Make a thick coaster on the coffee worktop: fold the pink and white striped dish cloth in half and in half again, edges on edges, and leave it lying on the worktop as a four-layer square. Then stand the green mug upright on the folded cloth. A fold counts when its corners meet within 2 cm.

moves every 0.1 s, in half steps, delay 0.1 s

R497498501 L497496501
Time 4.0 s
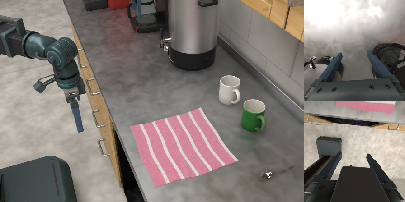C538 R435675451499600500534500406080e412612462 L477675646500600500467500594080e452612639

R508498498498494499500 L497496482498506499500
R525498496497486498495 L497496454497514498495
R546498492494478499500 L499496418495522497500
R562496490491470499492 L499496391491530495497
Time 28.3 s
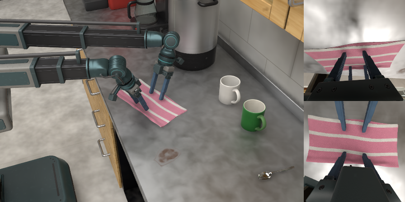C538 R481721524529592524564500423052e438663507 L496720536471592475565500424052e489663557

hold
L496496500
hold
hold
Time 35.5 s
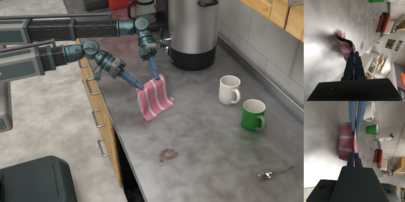C538 R482698521576557467539421453003e411662532 L497698533520557420540421454004e459662584

R461552542527500525500 L461550542528500523500
R466550538527500525500 L466548538528500523500
R468546535528500523500 L468544535528500523500
R469540533528500523500 L469540533528500523500
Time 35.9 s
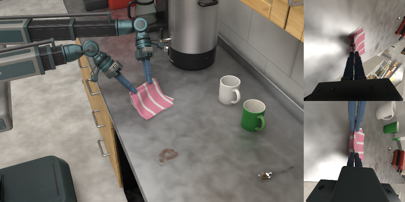C538 R475709530564574480551439439003e410662533 L489709542509574433552439440004e458662585

R469536533528500523500 L470536531528500523500
R473530530528500523500 L474530529528500523500
R480522523523500520500 L479520525524502519500
R486512515515498514512 L485512517516502512512
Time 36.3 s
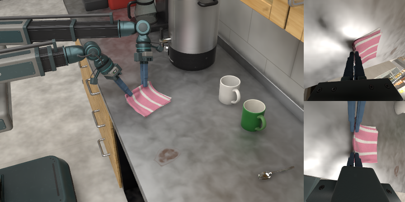C538 R469716536551586496559462429003e412662531 L484716548495586449560462430004e460662582

R490504508508500507500 L490504508508500507500
R494500503503500502528 L494500503501500503527
R496496502498500499500 L496496502
R496494502497500498535 L495494504498500496534
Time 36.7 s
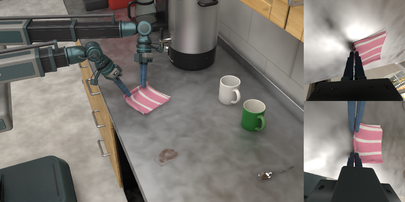C538 R467718538548588500561467428017e414662530 L482718550491588453561468428004e462662581

R495492504495500497500 L495492504496500495500
R492490505492500493500 L494488506492500493500
R490482508487500487500 L490482508487500487500
R487474513480500483500 L487474513481500482500
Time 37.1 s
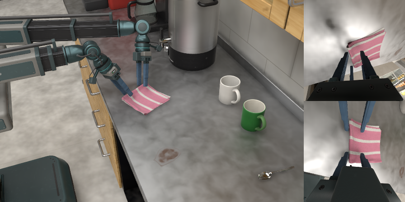C538 R466716539552585495559460430038e410662533 L481716551496585448559460430038e458662585

R485466517475500479500 L484466516475500479500
R484462519475500479500 L483462518475500479500
R483464518479500481500 L484462516479500481500
R486468515483500485500 L487468513483500485500
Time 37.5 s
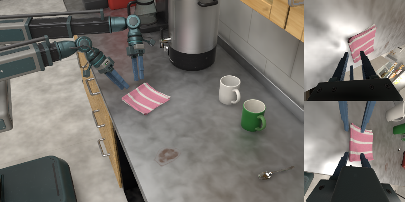C538 R464710542563576482553442438038e403662540 L479710555507576435553442438038e450662593

R492480509491500492500 L491480507491500492500
hold
hold
R498496499500500500500
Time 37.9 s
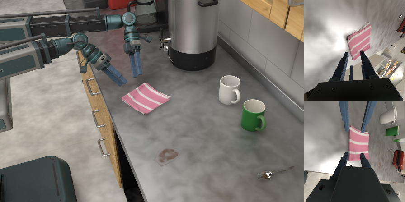C538 R463707544566571478549436441038e399662545 L478707556511571431550436442038e445662598

hold
L496496500
hold
L496496500
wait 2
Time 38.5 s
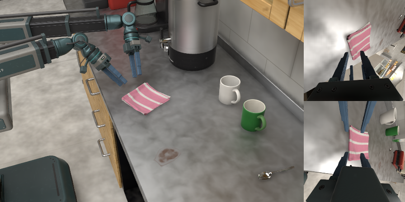C538 R462707544567571478549436441038e399662545 L477707556511571431550436442038e444662598

hold
R516498493494506503500
R538498487484514507497
R561498483478520510500
R574494476474524513500
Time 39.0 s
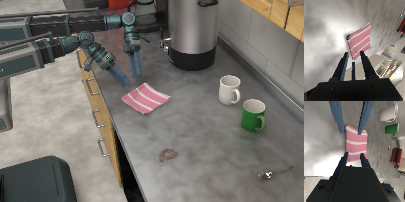C538 R470707541561571465547432443038e410662550 L477707556511571431550436442038e445662598

R581492473476524514500
R582492471481520512500
R582494471488514509500
R583500470494508510500
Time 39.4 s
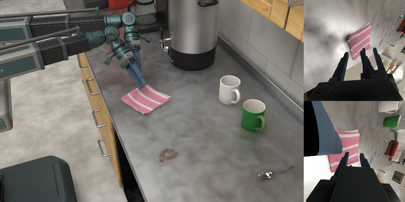C538 R486706536549570448546429446035e430662556 L477707556511571431550436442038e444662598

R581506473501504510500
R581514473507502509500
R576522473513500510500
R570528472519498511500
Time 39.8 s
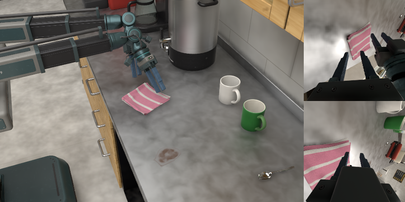C538 R504709531542575449549434444035e452662554 L477707556511571431550436442038e444662598

R548526477519498511500
R523522485516498512500
R506512494509500508500
hold
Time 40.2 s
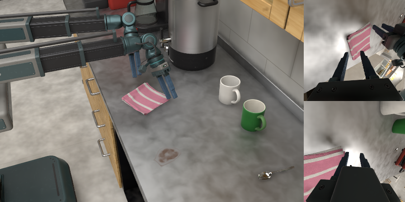C538 R513715526535584459555446437035e466662545 L477707556511571431550436442038e444662598

hold
hold
R497498501502500501500
R496500502503500502500
R495502504505500503500
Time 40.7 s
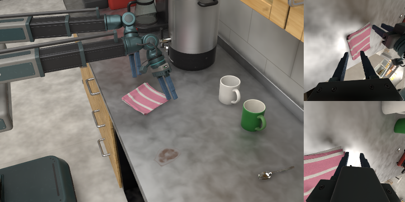C538 R513716526534585460556447436035e467662544 L477707556510571431550436442038e444662598

R495502504505500503500
R496502502504500505500
R498502499504500505500
R500502500
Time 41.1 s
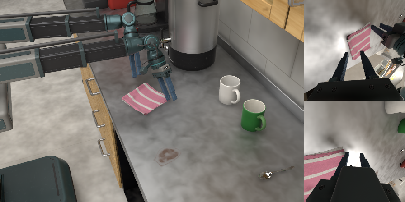C538 R512717527531587463557452434035e468662543 L477707556510571431550436442038e444662598

R498500499503500502500
R498500499503500502500
R498500499
R498496499500500500500
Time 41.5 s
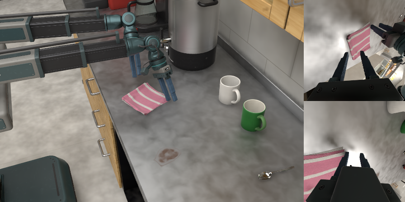C538 R512718527530589465558454433035e469662542 L477707556511571431550436442038e444662598

hold
R497498501
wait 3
R498498499500500500500
hold
R499496502
R501496503
R502496504
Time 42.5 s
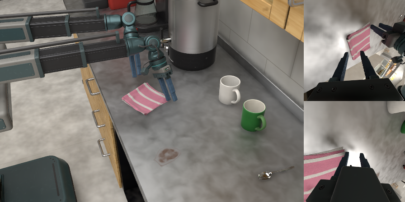C538 R512718527530589465558454433035e469662542 L477707556511571431550436442038e444662598

R503496506
R503496506
R503496506
R503496506
